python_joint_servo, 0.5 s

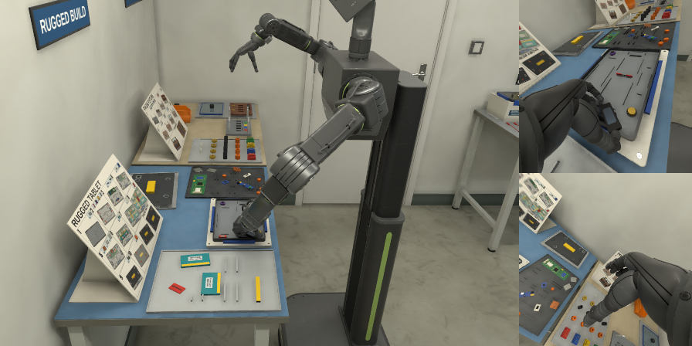R joints -60 80 87 125 85 -81 25, 394 -410 464, 0 0 -100, 100 0 0, 81, tips 13 -10 103, 18 89 104, 3 89 105, -11 90 102, -24 88 86. L joints 68 43 -129 94 5 1 95, 376 116 33, -32 -29 -90, -76 65 6, 39, tips 13 -4 97, 12 -75 98, 6 -36 62, -8 -34 55, -18 -33 50. Torso joints 871. Base. Camera 434 1302 875, -6 -89 -46, -100 5 3
right.servo_j([-1.050, 1.392, 1.515, 2.181, 1.488, -1.411, 0.438])
right.gripper.move(0.081)
right.move_thumb(0.013, -0.010, 0.103)
right.move_index(0.018, 0.089, 0.104)
right.move_middle(0.003, 0.089, 0.105)
right.move_ring(-0.011, 0.090, 0.102)
right.move_little(-0.024, 0.088, 0.086)
left.servo_j([1.183, 0.747, -2.247, 1.644, 0.090, 0.009, 1.654])
left.gripper.move(0.039)
left.move_thumb(0.013, -0.004, 0.097)
left.move_index(0.012, -0.075, 0.098)
left.move_middle(0.006, -0.036, 0.062)
left.move_ring(-0.008, -0.034, 0.055)
left.move_little(-0.018, -0.033, 0.050)
torso.move(0.871)
base.move(0.000, 0.000, 0.000)

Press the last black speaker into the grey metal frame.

left.servo_j([1.154, 0.738, -2.228, 1.622, 0.086, 0.012, 1.647])
left.gripper.move(0.029)
left.move_thumb(0.013, -0.012, 0.090)
left.move_index(0.013, -0.067, 0.091)
left.move_middle(0.006, -0.037, 0.062)
